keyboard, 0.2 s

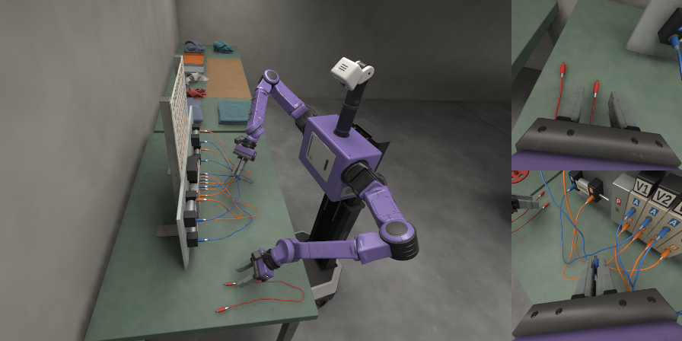R -21 783 928, -32 76 -57, -87 0 50, 10. L 20 901 486, -74 66 -12, -16 0 99, 45. Base. Camera 954, 5 64 77, 100 -8 0

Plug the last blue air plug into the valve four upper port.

R> a25 r1 w20 k2 e13 j1 x10
